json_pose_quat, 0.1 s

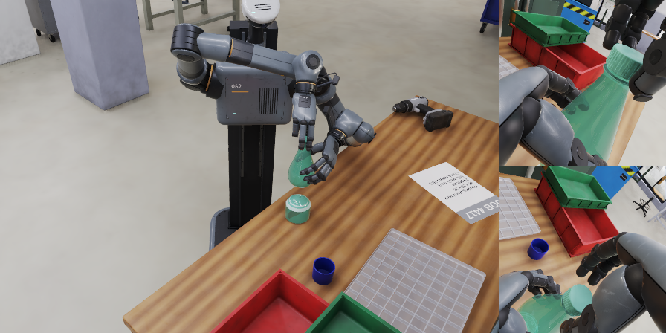R 437 137 321, 1 0 -100, 98 -19 1, 56, tips 17 10 124, 27 83 125, 6 83 125, -13 41 66. L 438 138 218, 11 -85 -52, -99 -14 1, 65, tips 17 -4 124, 27 -82 125, 6 -91 125, -16 -88 121. Camera 1472 -78 1009, -79 4 -61, 4 100 1
{"right": {"position": [0.437, 0.137, 0.321], "rotation": [0.001, 0.771, 0.637, 0.003], "gripper": 0.056, "thumb": [0.017, 0.010, 0.124], "index": [0.027, 0.083, 0.125], "middle": [0.006, 0.083, 0.125], "ring": [-0.013, 0.041, 0.066]}, "left": {"position": [0.438, 0.138, 0.218], "rotation": [0.324, 0.658, -0.571, 0.368], "gripper": 0.065, "thumb": [0.017, -0.004, 0.124], "index": [0.027, -0.082, 0.125], "middle": [0.006, -0.091, 0.125], "ring": [-0.016, -0.088, 0.121]}}

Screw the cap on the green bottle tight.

{"right": {"position": [0.438, 0.138, 0.334], "thumb": [0.016, 0.010, 0.124], "middle": [0.006, 0.084, 0.125]}, "left": {"position": [0.438, 0.137, 0.216], "rotation": [0.323, 0.658, -0.572, 0.368], "gripper": 0.051, "thumb": [0.018, -0.043, 0.118], "index": [0.026, -0.058, 0.121], "middle": [0.006, -0.079, 0.124], "ring": [-0.017, -0.082, 0.121]}}
